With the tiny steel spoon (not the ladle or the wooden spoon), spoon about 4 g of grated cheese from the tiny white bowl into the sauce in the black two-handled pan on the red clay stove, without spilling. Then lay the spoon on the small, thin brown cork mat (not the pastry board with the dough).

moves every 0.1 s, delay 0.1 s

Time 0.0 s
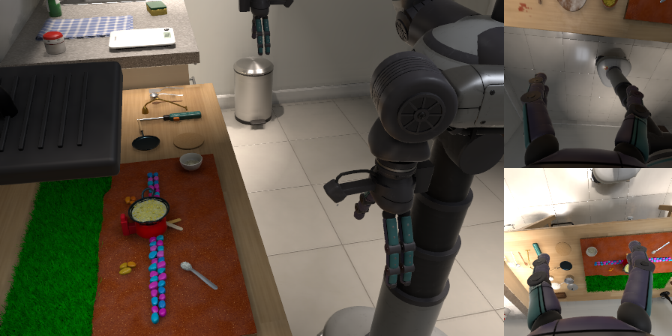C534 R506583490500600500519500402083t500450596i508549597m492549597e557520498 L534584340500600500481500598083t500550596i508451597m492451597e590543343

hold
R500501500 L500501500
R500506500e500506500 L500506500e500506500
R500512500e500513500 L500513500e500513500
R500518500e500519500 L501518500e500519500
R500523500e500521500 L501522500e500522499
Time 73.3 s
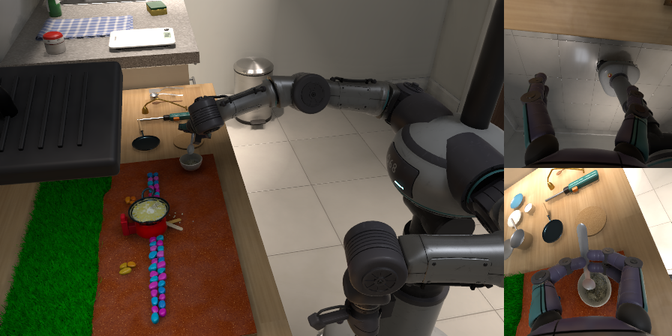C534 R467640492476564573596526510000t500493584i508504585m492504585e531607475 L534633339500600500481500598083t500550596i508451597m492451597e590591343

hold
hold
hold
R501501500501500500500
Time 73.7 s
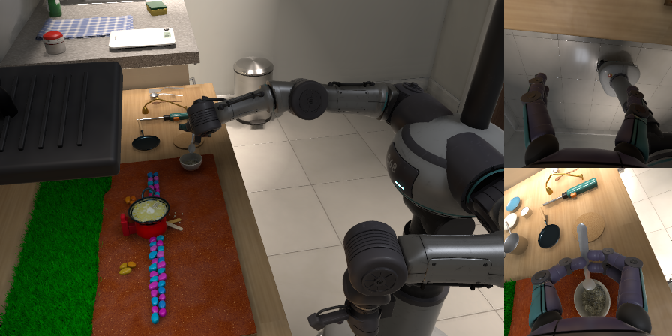C534 R467640493478562575597523509000t500493584i508504585m492504585e531609475 L534633339500600500481500598083t500550596i508451597m492451597e590591343

R501503501502500500500
R502505501503501500500
R503507500504501500500
R503507499506501501500
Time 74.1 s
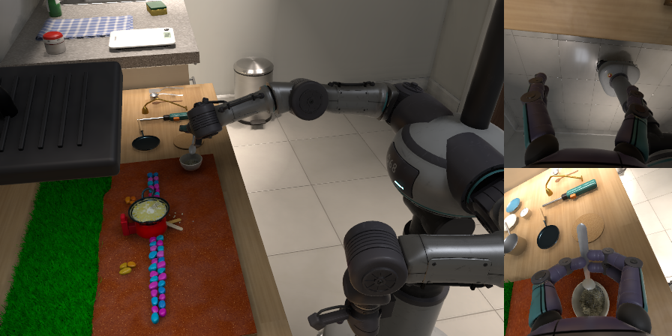C534 R468642494478560577597523509000t500493584i508504585m492504585e531610474 L534633339500600500481500598083t500550596i508451597m492451597e590591343

R502505499506500501500
R501505498504500501500
R501505498502500501500
R500506499498500500500
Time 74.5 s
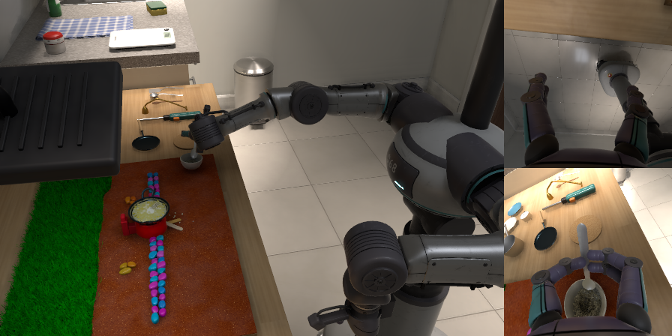C534 R469644493478554581597524511000t500493584i508504585m492504585e531611473 L534633339500600500481500598083t500550596i508451597m492451597e590591343

R499506499493500499500
R499507500489500498500
R499506501486500497500
R499506501483499497500
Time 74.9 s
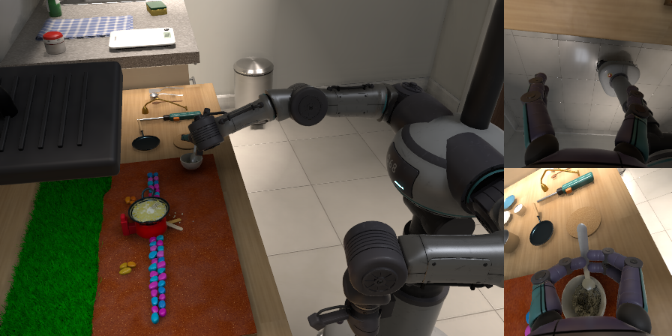C534 R468648493479563575597523508000t500493584i508504585m492504585e530611475 L534633339500600500481500598083t500550596i508451597m492451597e590591343

R499506501482499498500
R498505500483499498500
R498505499485499498500
R498504498488499499500
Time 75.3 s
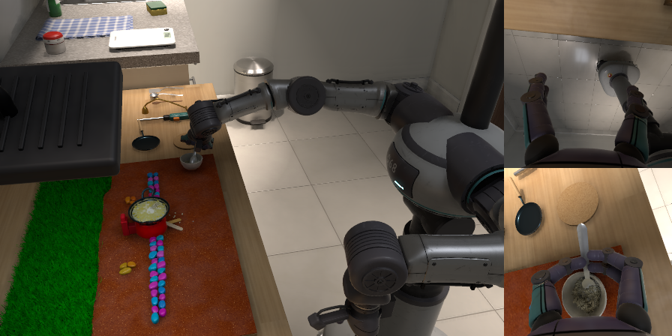C534 R468650492480580556598521504000t500493584i508504585m492504585e530609480 L534633339500600500481500598083t500550596i508451597m492451597e590591343

R499502497491499500500
R499501497492500500500
R499500498491500500500
R500500499488500500500
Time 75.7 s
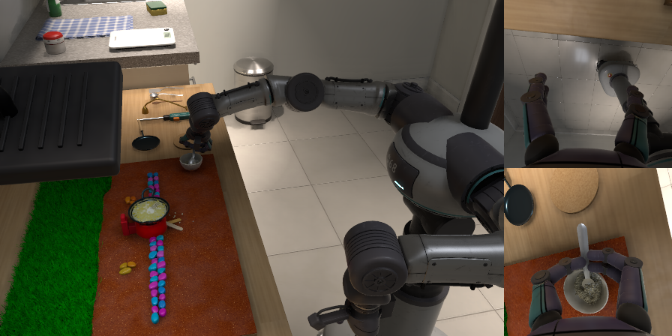C534 R467652491480588544598521501000t500493584i508504585m492504585e530609482 L534633339500600500481500598083t500550596i508451597m492451597e590591343

R501500500486501500500
R501501501484503499500
R502501502483504499500
R503501502483506499500
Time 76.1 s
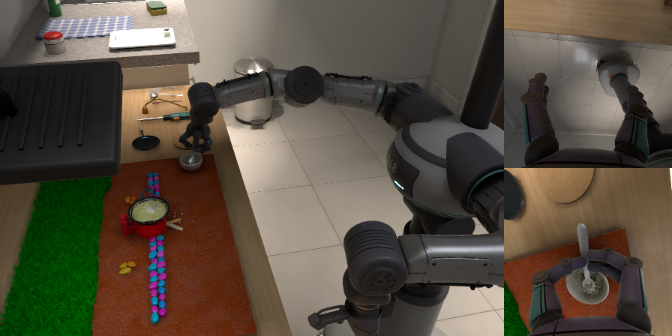C534 R467652491482595524598520494000t500493584i508504585m492504585e530608488 L534633339500600500481500598083t500550596i508451597m492451597e590591343

R503499503483507499500
R504499503483508498500
R504499503483509498500
R504499502483509499500
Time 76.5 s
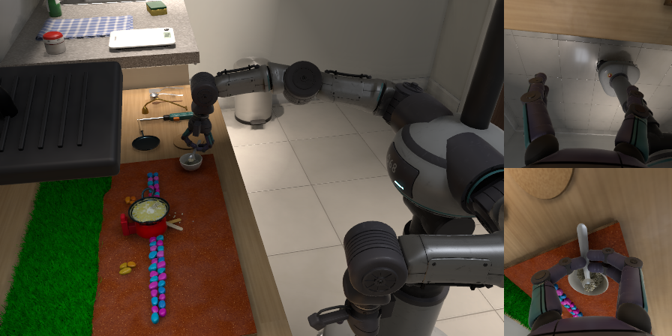C534 R469652491485599501597515479000t500493584i508504585m492504585e531608494 L534633339500600500481500598083t500550596i508451597m492451597e590591343

R503499501484508499500
R502499499484508499500
R501501498484509500500
R501501497485509500500
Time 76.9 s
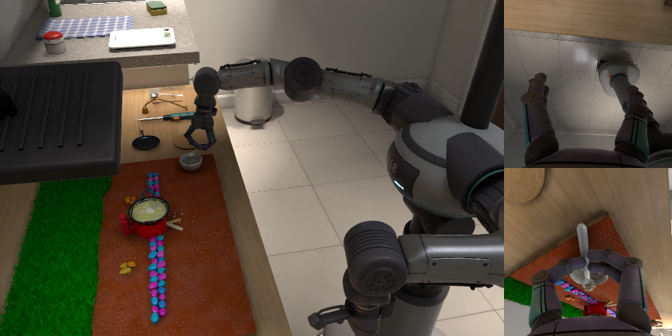C534 R470652491485597479593507464000t500493584i508504585m492504585e532609500 L534633339500600500481500598083t500550596i508451597m492451597e590591343

R501500496485508499500
R501501496485508499500
R500501496486507499500
R500500497488506499500
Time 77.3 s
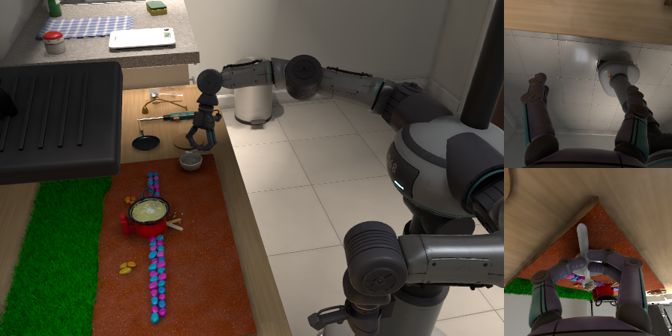C534 R470652489481590460588497452000t500493584i508504585m492504585e533610504 L534633339500600500481500598083t500550596i508451597m492451597e590591343

R500499498492504499500
R501499499496502500500
hold
hold
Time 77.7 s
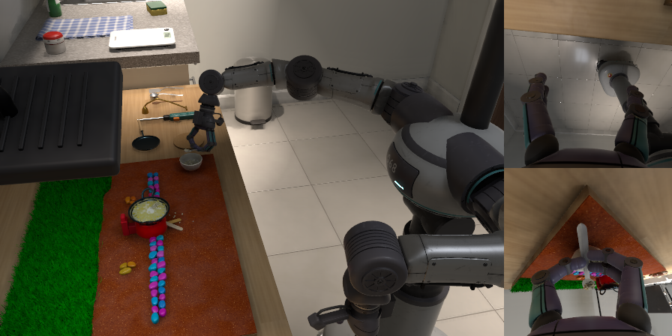C534 R470652488480586452585491448000t500493584i508504585m492504585e534611506 L534633339500600500481500598083t500550596i508451597m492451597e590591343

hold
hold
hold
R501498497501501500500
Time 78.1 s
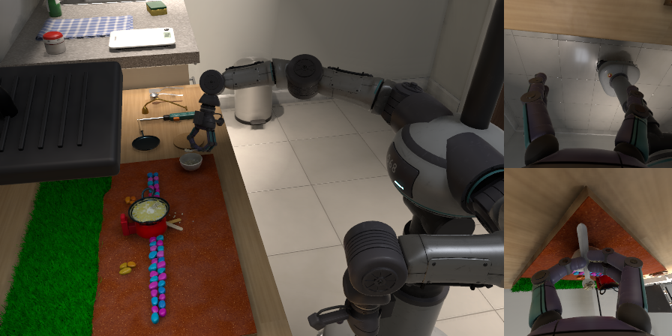C534 R470652488480586453585492448000t500493584i508504585m492504585e534610506 L534633339500600500481500598083t500550596i508451597m492451597e590591343

R502497493503503500500e503494506
R503495488504505500500
R504493483505508500500
R505492476506510500500
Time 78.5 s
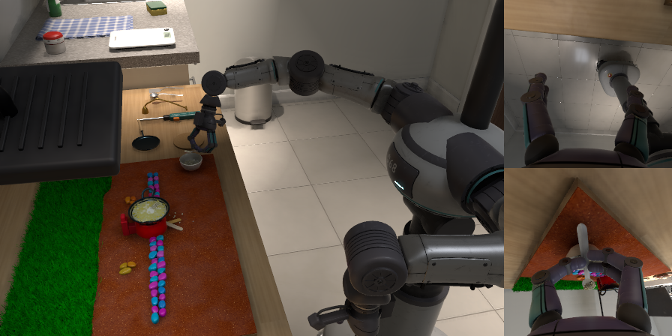C534 R471651485477588458582494443000t500493584i508504585m492504585e536606508 L534633340500600500481500598083t500550596i508451597m492451597e590591343

R505492470507511500500
R505493466506511500500
R505493463505512500500
R504494461504512499500
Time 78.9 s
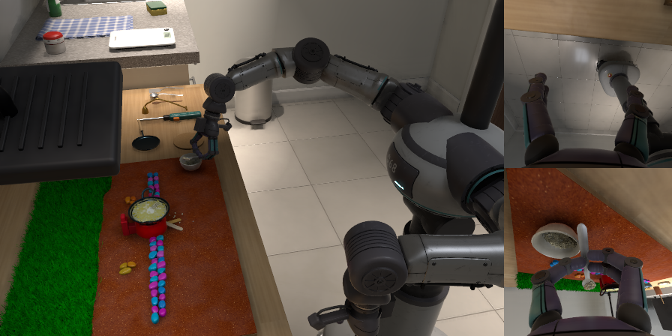C534 R472648471471591470572500430000t500492584i508504585m492504585e536597502 L534633339500600500481500598083t500550596i508451597m492451597e590591343

R502495461503511499500
R501496463503510500500
R500496465503510500500
R499498468502509500500
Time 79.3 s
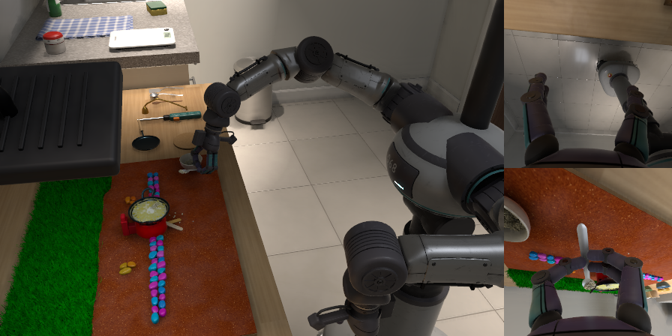C534 R473646455468593480559503420000t500492584i508504585m492504585e534594487 L534633339500600500481500598083t500550596i508451597m492451597e590591343

R497499470501507500500
R495500474501506501500
R493501477501505502500
R492502481500503503500
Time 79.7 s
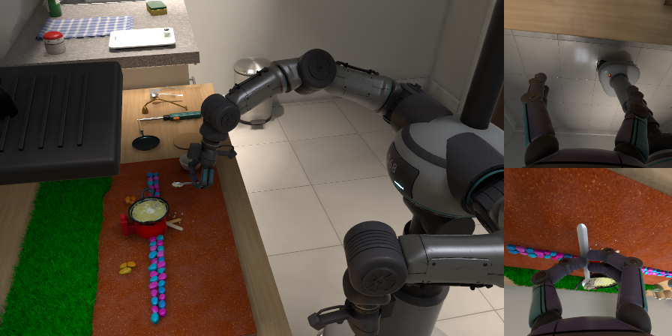C534 R471646443465593486550506414000t500492584i508504585m492504585e534598475 L534633339500600500481500598083t500550596i508451597m492451597e590591343

R490502484499501505500
R488502488500500507500
R487503491502498508500
R487503494504496509500
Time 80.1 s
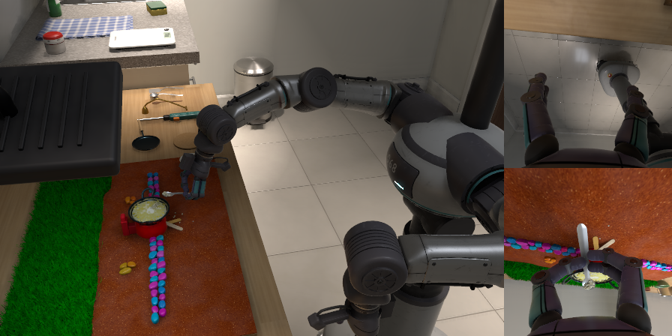C534 R466647437458590486549510413000t500492584i508504585m492504585e533605468 L534633339500600500481500598083t500550596i508451597m492451597e590591343

R487503497506494511500
R489501500510493512500
R490500502513491512500
R492498504515490512500
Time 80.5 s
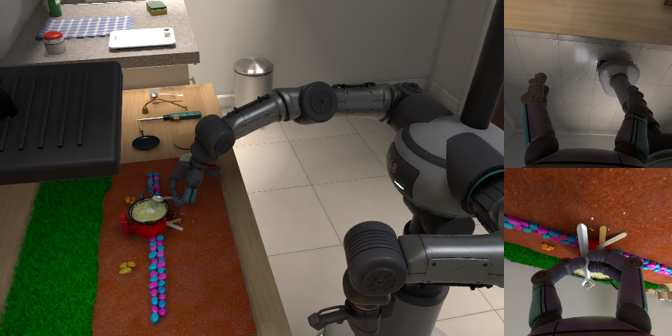C534 R461647436445583492554528420000t500492584i508504585m492504585e534608465 L534633339500600500481500598083t500550596i508451597m492451597e590591343

R493498506516491511500
R494497506517492510500
R494497504518492509500
R495497504517494509500
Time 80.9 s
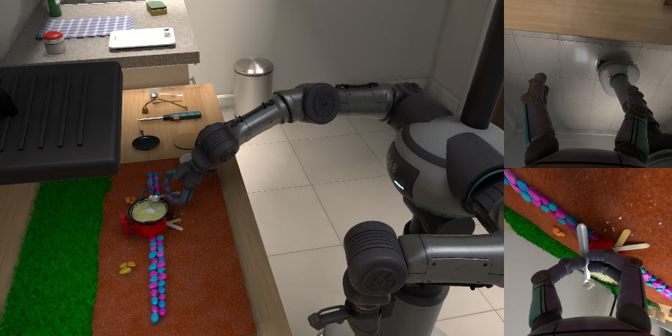C534 R458647438433574504557554438000t500492584i508504585m492504585e535606463 L534633339500600500481500598083t500550596i508451597m492451597e590591343

R497498503516496509500
R498498503515497508500
R498499502514497508500
R498499501513498508500
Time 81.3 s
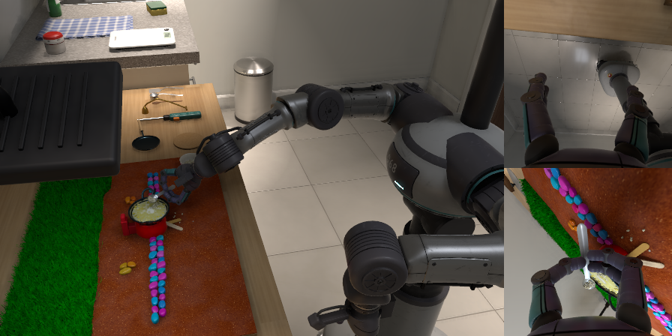C534 R456646440424563515553574457000t500492584i508504585m492504585e536606459 L534633339500600500481500598083t500550596i508451597m492451597e590591343

R499499501512499508500
R499499501510500507500
R500498501508500507500
R500498501508500508500
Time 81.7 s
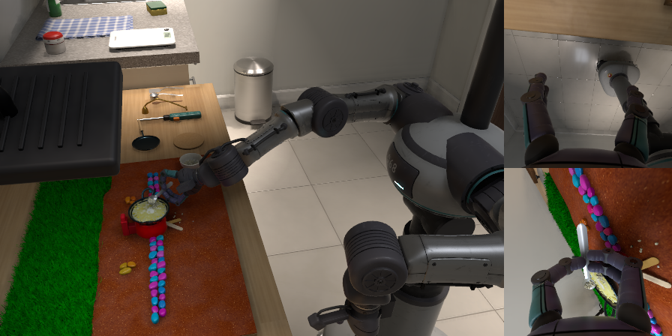C534 R455645440418551524544585471000t500492584i508504585m492504585e538608455 L534633339500600500481500598083t500550596i508451597m492451597e590591343

R500498501508500509500e501503496
R500499500507500509500
R499499501507500509500e500506499
R500499500507500509500
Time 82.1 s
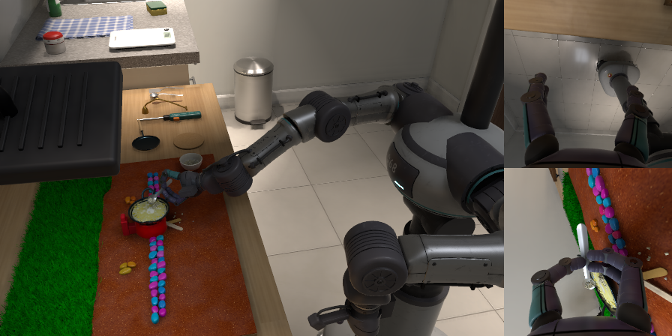C534 R455644440412537529533593482000t500492584i508504585m492504585e538610454 L534633339500600500481500598083t500550596i508451597m492451597e590591343

R500499500507500510500e500508498
R500499501508500511500
R500499501508501512500e500513499
R500499500508501512500
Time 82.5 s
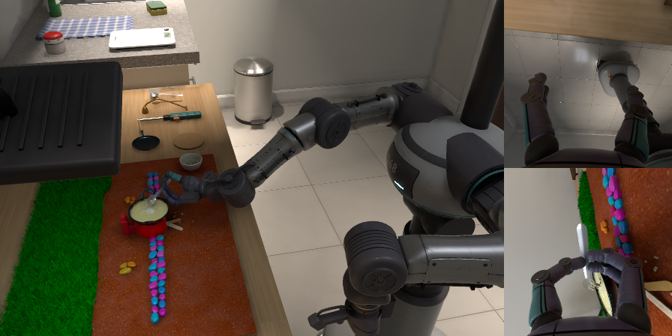C534 R455644441407520532518598493000t500492584i508504585m492504585e538614453 L534633339500600500481500598083t500550596i508451597m492451597e590591343

R500498500507500512500
R500499500505500510500e499514502
R500499501504500507500
R500499501
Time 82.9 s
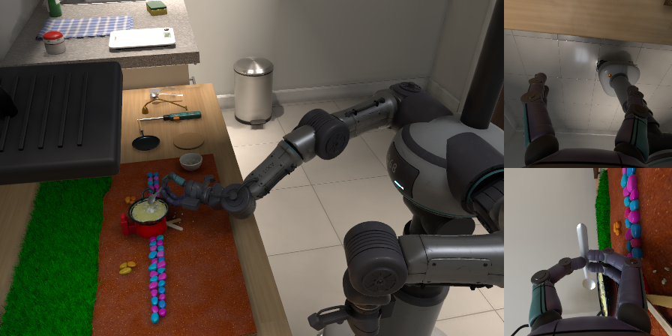C534 R455643441406502534503600502001t500492584i508504585m492504585e538620453 L534633339500600500481500598083t500550596i508451597m492451597e590592343

hold
hold
hold
R501499502497500496500
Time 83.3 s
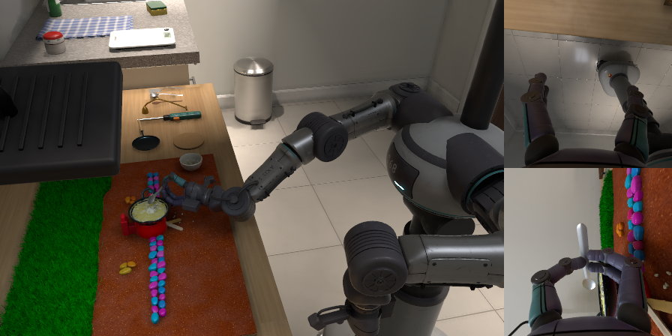C534 R455643441406500534501600503001t500492584i508504585m492504585e538620453 L534633339500600500481500598083t500550596i508451597m492451597e590592343

R502498504494500490500e496477508
R504496507491500483500
R507494510489500479500
R510493515491500476500
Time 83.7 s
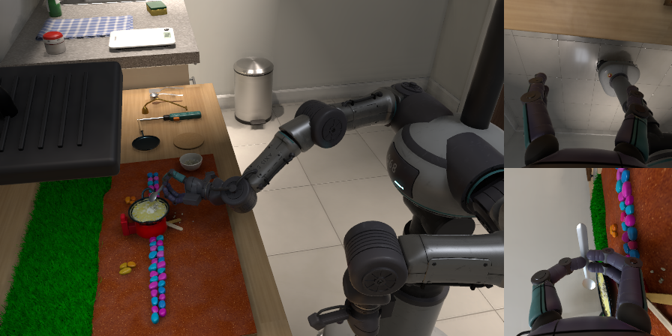C534 R456642443408520533519598493001t500492584i508504585m492504585e537607458 L534633339500600500481500598083t500550596i508451597m492451597e590591343

R512492521495501474500
R513491529502503474500
R514491537509503475500
R513492542513503475500
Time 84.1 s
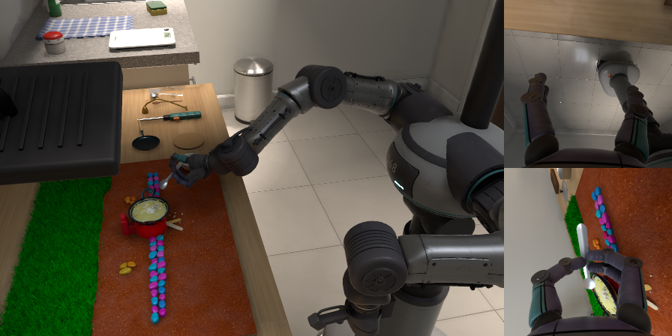C534 R461639453423553535553584489000t500492584i508505585m492504585e537594469 L534633339500600500481500598083t500550596i508451597m492451597e590591343

R511493544515503475500
R509495545517504475500
R506496545518503476500
R504499541517503478500
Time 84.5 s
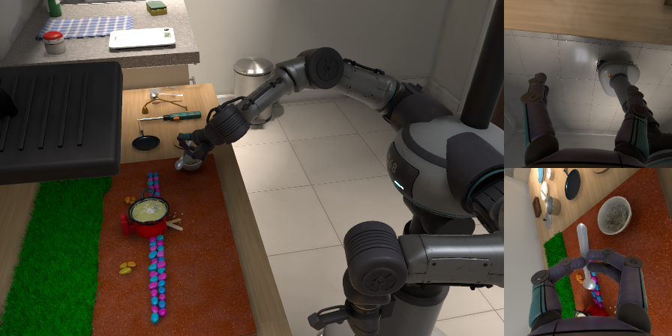C534 R466637472448568552580560502001t500492584i508505585m492504585e535593476 L534633339500600500481500598083t500550596i508451597m492451597e590591343

R503502537515503481500
R501503530513503484500
R501505524511502487500
R500506520509502490500
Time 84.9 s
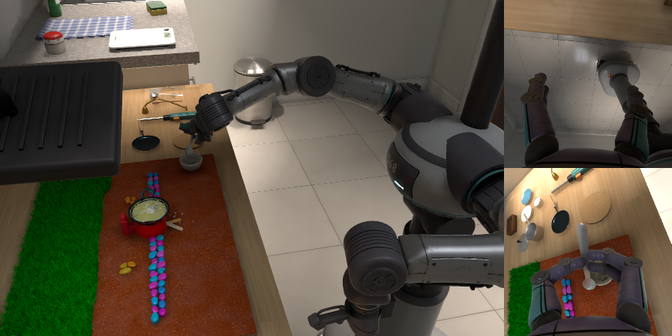C534 R468638487469567568593535508000t500492584i508504585m492504585e532600477 L534633339500600500481500598083t500550596i508451597m492451597e590591343

R500506517507502493500
R500505512505502495500
R500503508504501496500
R500501504
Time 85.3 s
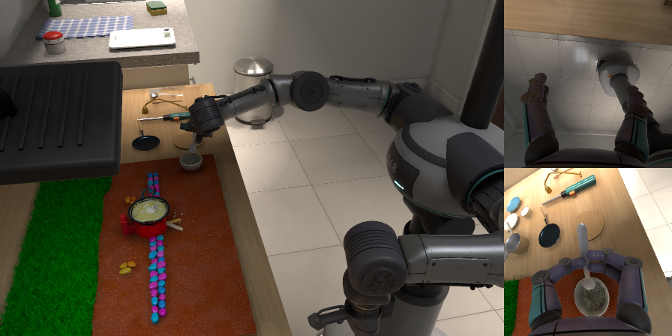C534 R468640494478563574597524508000t500492584i508504585m492504585e531607476 L534633339500600500481500598083t500550596i508451597m492451597e590591343

hold
hold
hold
R499502499
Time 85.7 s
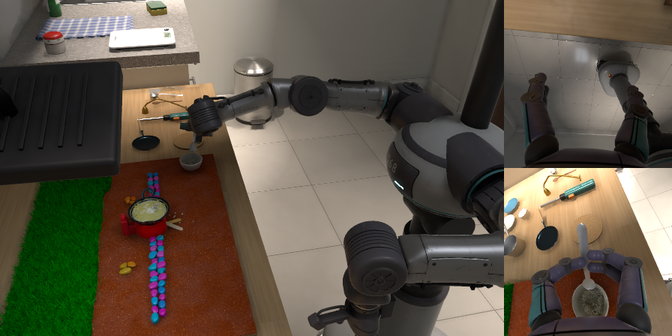C534 R468641495479563575597523508000t500492584i508504585m492504585e531607476 L534633339500600500481500598083t500550596i508451597m492451597e590591343

R499503498499500501500
R498505498499500503500
R497507497498500504500
R497507497499500503500
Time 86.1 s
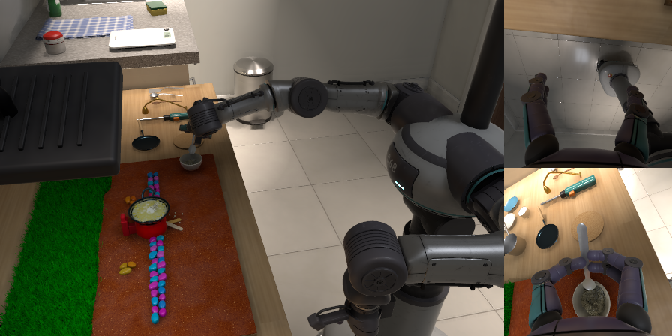C534 R467642494477563574596526508000t500492584i508504585m492504585e531609476 L534633339500600500481500598083t500550596i508451597m492451597e590591343

R497507497499500503500
R499506498500500502500
R500505498502500501500
R500505499
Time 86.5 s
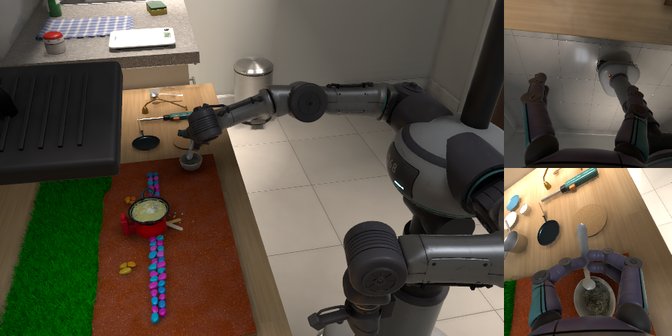C534 R466645493475562574595529508000t500492584i508504585m492504585e530611475 L534633339500600500481500598083t500550596i508451597m492451597e590591343

R500505499
R500505499497499500500
R499506499493499500500
R498506499489499499500
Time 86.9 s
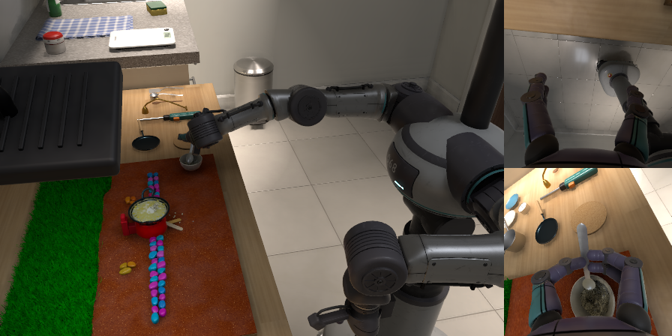C534 R466648492474564573595530508000t500492584i508504585m492504585e530612475 L534633339500600500481500598083t500550596i508451597m492451597e590591343

R499506499487499498500
R499504498486499498500
R500504498486500498500
R500503497488500498500
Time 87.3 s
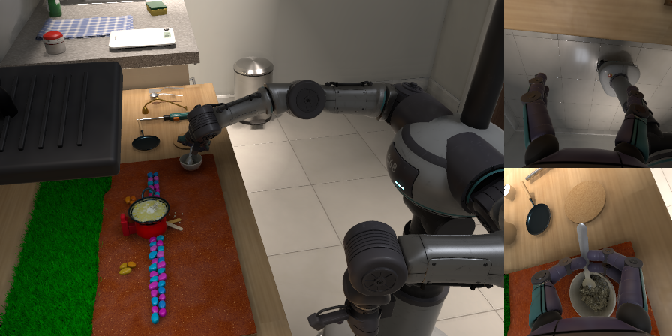C534 R465650491475577559596528504000t500492584i508504585m492504585e530610479 L534633339500600500481500598083t500550596i508451597m492451597e590591343

R501502497490499498500
R501501498490499498500
R500500498489500499500
R500500499487501499500
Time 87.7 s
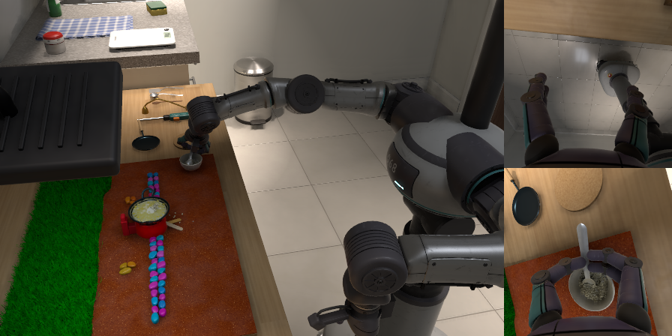C534 R466651490477586545597526500000t500492584i508504585m492504585e530609481 L534633339500600500481500598083t500550596i508451597m492451597e590591343

R500500500485502499500
R501500501484503499500
R502501502483504499500
R504500502483505499500
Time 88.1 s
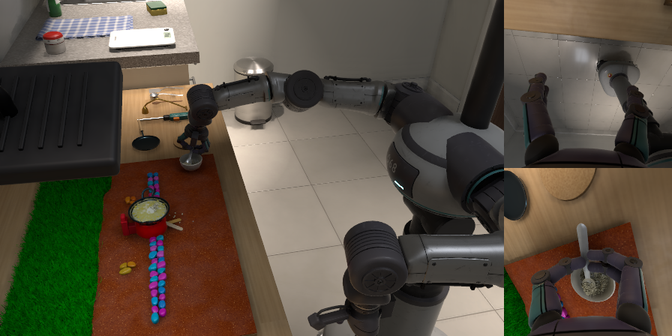C534 R466652489479594526597524491000t500492584i508504585m492504585e530609486 L534633339500600500481500598083t500550596i508451597m492451597e590591343

R505500503483506498500
R505499503482506497500
R505499503482506497500
R505499502483507498500
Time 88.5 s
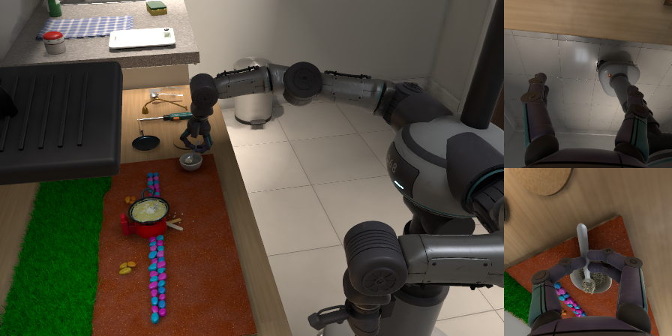C534 R468652490483599502596517477000t500492584i508504585m492504585e531608493 L534633339500600500481500598083t500550596i508451597m492451597e590591343

R504499500484507498500
R503500499485507499500
R502501498485508500500
R501501497485509500500
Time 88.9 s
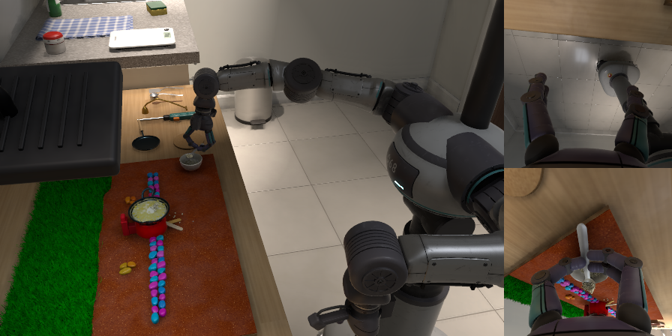C534 R469652490484597480593508464000t500492584i508504585m492504585e532608500 L534633339500600500481500598083t500550596i508451597m492451597e590591343

R501501497485508500500
R500501496485508499500
R500500496485507499500
R500500497488506499500
